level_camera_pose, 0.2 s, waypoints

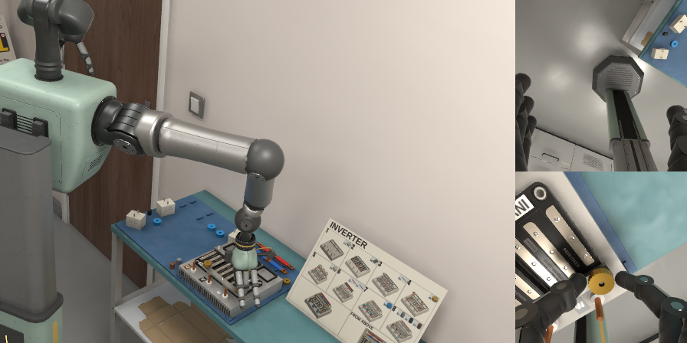R 106 1151 1325, 3 99 -11, 29 -12 -95, 27, tips 0 -23 145, 23 99 132, 0 21 146, -23 102 130. L -523 692 1795, 0 100 0, 94 0 -33, 126, tips 0 76 145, 23 -74 147, 0 -74 147, -23 -74 147. Base. Camera 1239, 7 49 87, 99 -14 0
R527788581503599489529488405027t500500500i500500500m500500500r500500500 L369673699500600500594500467126t500500500i500500500m500500500r500500500 B500500500

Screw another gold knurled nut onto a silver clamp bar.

R526788581507599491569489428027i500504496m500499500r500501499
